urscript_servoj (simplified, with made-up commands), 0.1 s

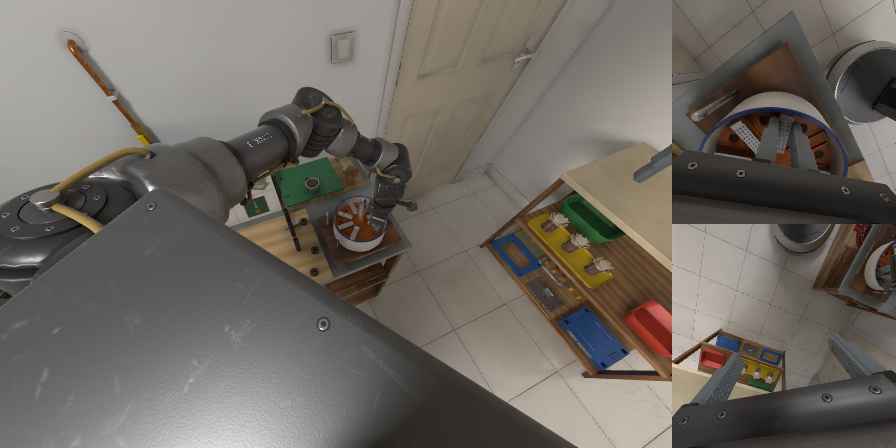R joints 131 25 -130 84 -75 38 141, 577 -290 537, 0 0 -100, 0 100 0, 110. L joints 75 10 -117 67 -57 -3 -110, 546 138 93, 0 0 -100, -99 -17 0, 15. Torso joints 914. Base. Head 32 59. Camera 108 36 814, 43 27 -86, 53 -85 0
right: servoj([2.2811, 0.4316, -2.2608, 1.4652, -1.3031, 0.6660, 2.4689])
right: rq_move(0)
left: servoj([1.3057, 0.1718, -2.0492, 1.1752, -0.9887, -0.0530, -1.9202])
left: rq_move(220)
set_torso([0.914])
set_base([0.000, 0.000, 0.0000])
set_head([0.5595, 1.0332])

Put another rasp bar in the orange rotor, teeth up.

right: servoj([2.2805, 0.4308, -2.2613, 1.4637, -1.3030, 0.6665, 2.4682])
left: servoj([1.2996, 0.1678, -2.0523, 1.1629, -0.9834, -0.0514, -1.9259])
left: rq_move(236)
set_base([0.000, 0.000, -0.0002])
set_head([0.5580, 1.0329])
